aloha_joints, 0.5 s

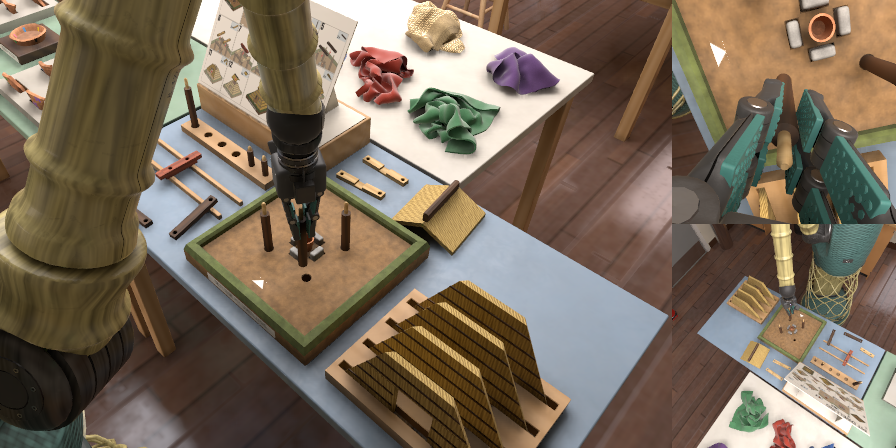R joints 159 16 -12 135 -26 -22 -22, 501 -356 149, 2 1 -100, 49 -87 0, 13. Torso joints 625. Base. Camera -172 -583 877, 68 16 -72, 24 -97 0
[2.774, 0.284, -0.207, 2.360, -0.462, -0.382, -0.383, 0.12, 0.625, 0.000, 0.000, 0.000]

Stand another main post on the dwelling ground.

[2.723, 0.276, -0.223, 2.366, -0.476, -0.325, -0.380, 0.07, 0.625, 0.000, 0.000, 0.000]
